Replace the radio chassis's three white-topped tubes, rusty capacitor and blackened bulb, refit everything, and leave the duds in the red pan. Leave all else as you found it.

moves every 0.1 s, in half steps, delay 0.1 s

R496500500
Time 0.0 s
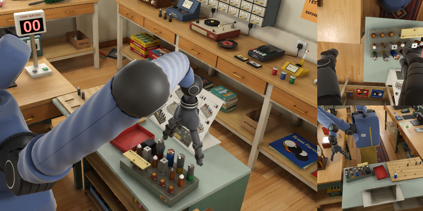C532 R537709511500600500440500580152t500408677i515590678m485590678e495592411

R498500498
B500501501
R500500494 B500501502
R500500492500502500500 B500502503
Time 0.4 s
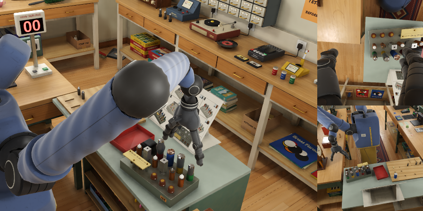C532 R537709511500600500440500580152t500408677i515590678m485590678e495592411

R501500488 B499503503
R503500484 B499503504
R503500480500502498500 B499504505
R505500478 B499505506
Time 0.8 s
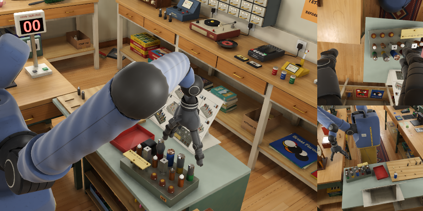C532 R537709510500600501440500580152t500408677i515590678m485590678e495593410

R505500476498504500500 B499506507
R508500474498504500500 B499506508
R508500472500504500500 B499506509
R510500467500504500500 B499507509
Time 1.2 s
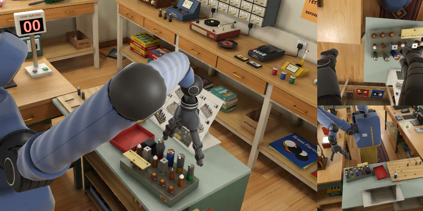C532 R537709511500600500440500580152t500408677i515590678m485590678e494595411

R510502463500504500500 B499508510
R510500461498504498500 B499509511
R513500459498504498500 B498509512
R513500459500506500500 B498510512
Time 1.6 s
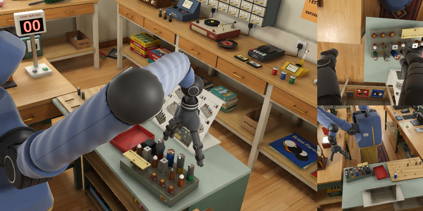C532 R537709510500600500440500580152t500408677i515590678m485590678e492597411

R515500453500506500500 B498510513
R515500451498506500500 B498511514
R515500449498506500500 B498511515
R515500447498506498500 B498512515
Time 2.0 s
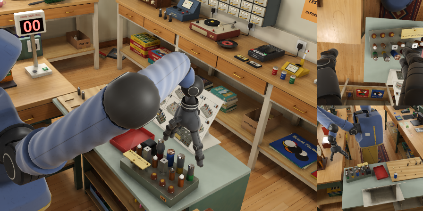C532 R537709510499600501441499581152t500408677i515590678m485590678e490600411

R518500443498506498500 B498513516
R518500441498508500500 B498513516
R520500441498508500500 B497513517
R520500439498506498500 B497513518
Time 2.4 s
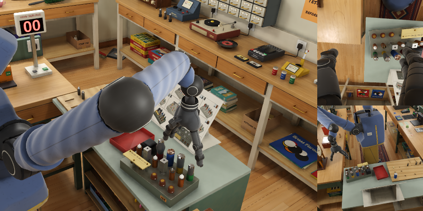C532 R537709510500600500441499581152t500408677i515590678m485590678e487604412

R520500435498506498500 B498514518
R522500435500508500500 B498515518
R522500433498508500500 B497515519
R522500431498508498500 B497515520
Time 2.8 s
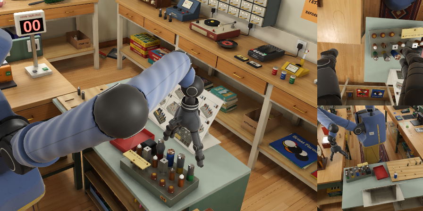C532 R537709510499600501441499580152t500408677i515590678m485590678e484609413

R520498429498508498500e487522457 B497515520
R522498427498508500500 B497516520
R524500427498508500500 B497516520
R522500427498510498500 B497516521
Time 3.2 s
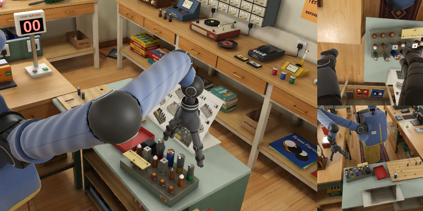C532 R537709509499600501441499580152t500408677i515590678m485590678e481614415

R525500425498510498500 B497516521
R525500421498508500500 B497517521
R525500421498508500500 B497517522
R525498423498510498500 B497517522
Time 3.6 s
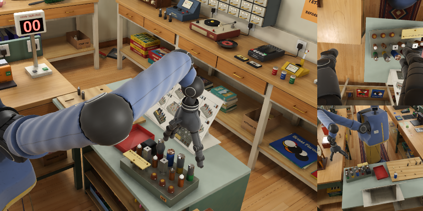C532 R537709509499600501441499580152t500408677i515590678m485590678e475617418

R525498421496510498500 B497517522
R525498419496510500500 B497517522
R525498421498510500500 B497517522
R525500421498508498500 B497517522
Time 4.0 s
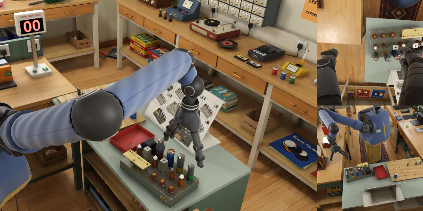C532 R538709509499600501441499581152t500408677i515590678m485590678e469618424

R525500419498508498500 B496517522
R525500419498510500500 B496517522
R525498419498510498500 B497518522
R525500423498508498500 B497518522
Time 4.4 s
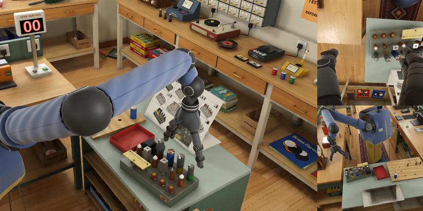C532 R538709508500600500441499581152t500408677i515590678m485590678e462619429

R523500423498508498500 B497517522
R525500421498510500500 B497516521
R525500421500510500500 B497516521
R525500423500508498500 B497517521
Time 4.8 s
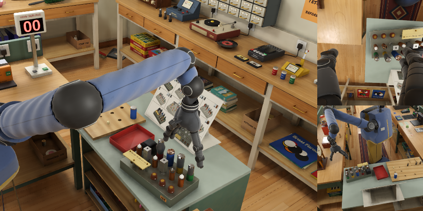C532 R538709508499600501442499581152t500408677i515590678m485590678e455619435

R523498425498508498500 B497517521
R522498427498508498500 B497516521
R522500429498508500500 B497515520
R522502429498508500500 B497515520
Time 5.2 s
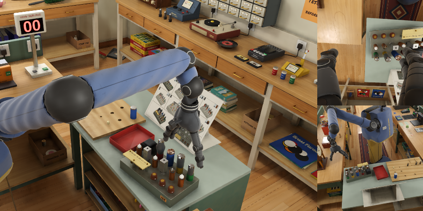C532 R537709508500600501441499581152t500408677i515590678m485590678e449619442

R522502429498508498500 B497515519
R520498433498508498500 B497515519
R520496433500508500500 B497515519
R520500437500508500500 B498514518
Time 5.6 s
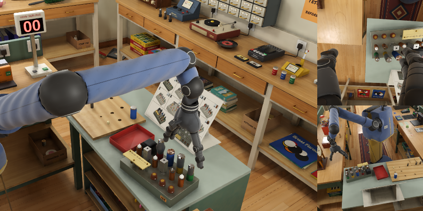C532 R537708508499600501441499581152t500408677i515590678m485590678e444618448

R520502439498508498500 B498514517
R522502441498506498500 B497513517
R518500441498506500500 B497513517
R518500441498508500500 B498513516
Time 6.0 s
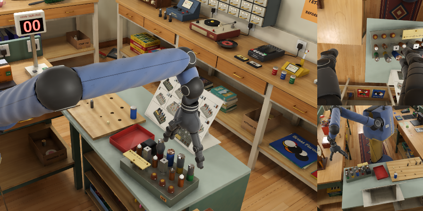C532 R537709507499600500441499581152t500408677i515590678m485590678e441619454

R517500447 B498512515
R515500451500506498500 B498511514
R515500451500506498500 B498511514
R515500453498506500500 B498510514
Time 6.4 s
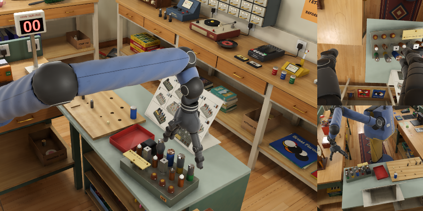C532 R537709508500600501442499581152t500408677i515590678m485590678e437619459

R515500455498506500500 B498509512
R517504455 B498509511
R515504453500504500500 B499508511
R513502455 B499508510
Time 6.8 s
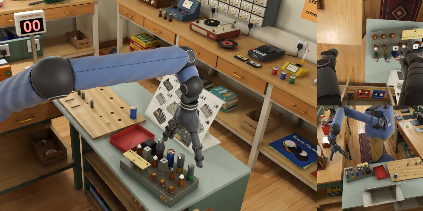C532 R537708508500600500442500581152t500408677i515590678m485590678e436619464

R514504461500504498500 B498507509
R512504463500504498500 B498507509
R512504465500504500500 B499506508
R512504471 B500506507
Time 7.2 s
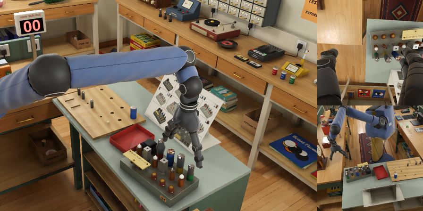C532 R536708507500600500442500581152t500408677i515590678m485590678e434620467

R513506477500502500500 B500505506
R509504481 B499504506
R507504480500502500500 B499504505
R507504482 B500503503
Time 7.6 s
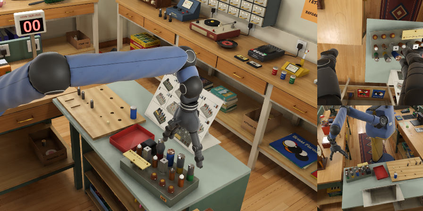C532 R537708507500600500441500581152t500408677i515590678m485590678e433620470

R505504488500502500500 B500502502
R504504494 B500501502
R504504494
hold
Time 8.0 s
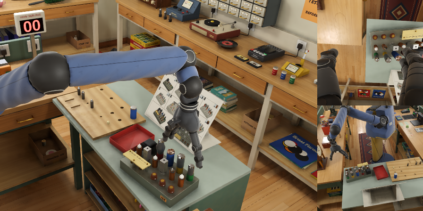C532 R537708507500600500442500581152t500408677i515590678m485590678e433620471

hold
hold
R487514511500498500500e494484508
R472526526e482472507
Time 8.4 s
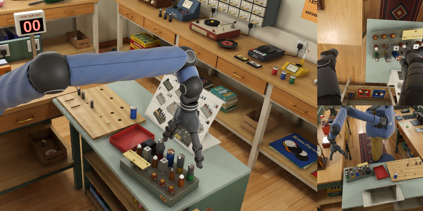C532 R536709508500600500441500581152t500408677i515590678m485590678e432619470

R453536541500496500500e471458510
R439544552500494500500e465452512
R432550562502492500500e476472501
R434554566502492500500
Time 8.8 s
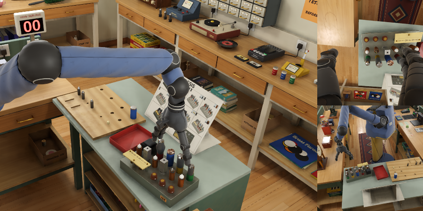C532 R523717520500600499438501578152t500408677i515590678m485590678e425612470

R434556562502492500500
R432556560502494502500
R430554562502494502500
R432552564502492500500
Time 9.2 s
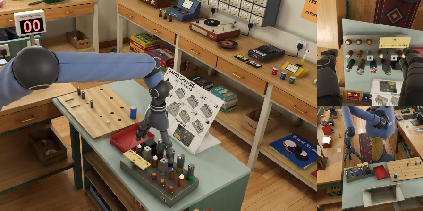C532 R508729534500600499434501575152t500408677i515590678m485590678e425616465

R434550562502492500500
R436546556502494502500
R451538545502494502500e528532502
R468528530e526532502
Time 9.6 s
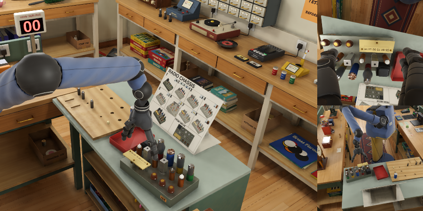C532 R494738547501600499430501572152t500408677i515590678m485590678e428621463

R485516513
hold
hold
hold
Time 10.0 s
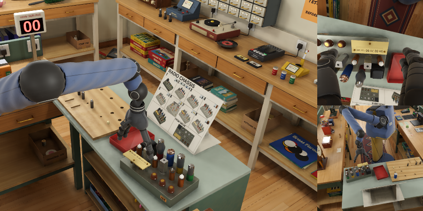C532 R492740549500600500430500571152t500408677i515590678m485590678e429623462

hold
hold
R504506496
R504508496
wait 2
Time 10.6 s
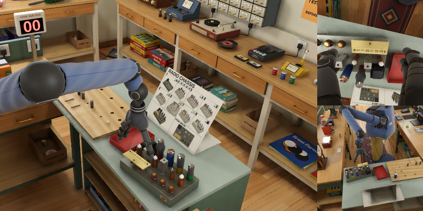C532 R492740549500600500430500571152t500408677i515590678m485590678e429624462

R502518500t500502500i500499500m500499500
R504534502t500505500i500495500m500495500
R504550502
R504560500500498502500t500504500i500496500m500496500
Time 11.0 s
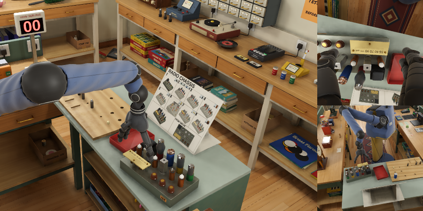C532 R492745550500600500430500571152t500412677i515587679m485587679e432626463

R504558500t500503501
R502550500t500510503i500493502m500493502
R500536498t500501500i500499500m500499500
R502524498t500506501i500494501m500494501
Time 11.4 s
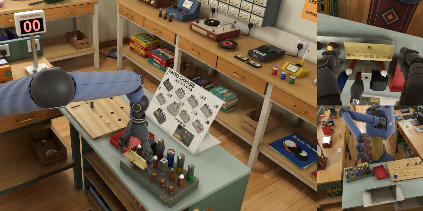C532 R493756550499600499429500571140t500419679i515581679m485581679e436631464

R502514496t500498499i500501499m500501499
Rt500496499i500503499m500503499
R502504498t500495498
hold
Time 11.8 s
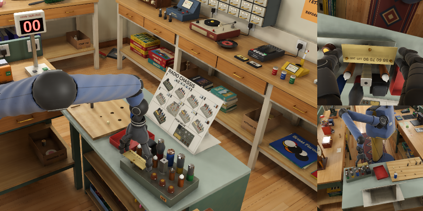C532 R493758550499600500429500571143t500417678i515582679m485582679e436631464

Rt500505499i500497499m500497499
Rt500507500i500489500m500489500
hold
Ri500495500m500495500
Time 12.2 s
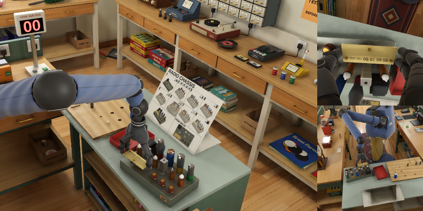C532 R493758550499600500429500571130t500421677i515574678m485574678e436631464

Rt500499500i500500501m500500501
Rt500504502i500497501m500497501
Rt500509502i500492501m500492501
Rt500511502i500491501m500491501
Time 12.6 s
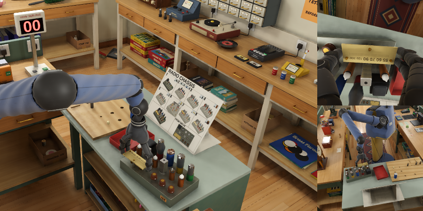C532 R493758550499600500429500571128t500422677i515573679m485573679e436631464

Rt500513502i500490501m500490501
R502504498i500490501m500490501
hold
Ri500490501
R502502498
R502494498
R502482498
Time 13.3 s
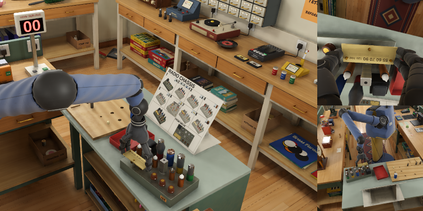C532 R493758550499600500429500571127t500422677i515572679m485572679e436631464

R498470504
R489462515
R471462540500502500500
R454466561500504500500
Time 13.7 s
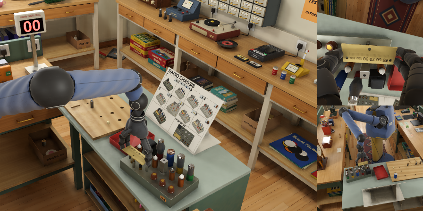C532 R491750553500600500429500571127t500422677i515572679m485572679e435628465

R445476577e528504536
R443486581500502502500
R441494583502502502500
R437498584502502502500
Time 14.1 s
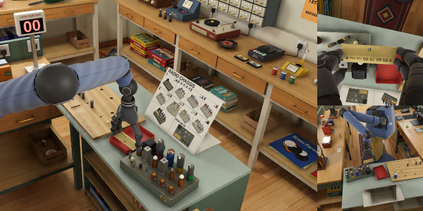C532 R478745570500600499431501573127t500422677i515572679m485572679e440629472

R437498584502502502500
R437500582500504502500
R437504582
R439508582502502502500
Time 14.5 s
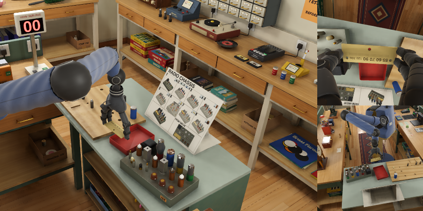C532 R464744589500600499433501574127t500422677i515572679m485572679e449632484

R441512581502502502500
R441514581502502500500t500512501i500491501m500491501
R441516583502502500500
R441514581502502502500
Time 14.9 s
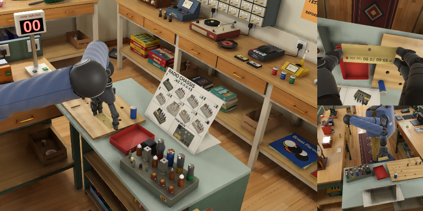C532 R450746608500600500434500575127t500422677i515572679m485572679e459640501

R449512573500502502500t500511502
R456512563500502502500t500510502i500492501m500492501
R461512556t500509502i500493501m500493501e536556592
R467510544502502500500t500509502
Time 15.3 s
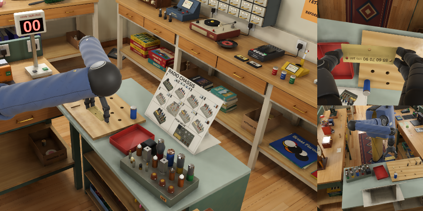C532 R439748624500600499436500576127t500422677i515572679m485572679e467650519

R474508536
R476504533e496474564
R476504533e482440563
R474506538502502502500e470416568
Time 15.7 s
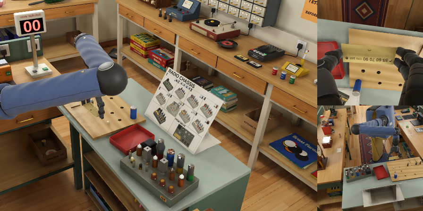C532 R432749633500600499436500577128t500422677i515572679m485572679e467648530

R469510544e463410576
R465512546e467430584
R463512548502502500500
R461514554
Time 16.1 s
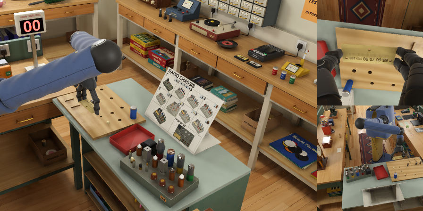C532 R424751643500600499437501578128t500422677i515572679m485572679e461634545

R454514559502502502500
R448514567
R445516575502502502500
R443518581
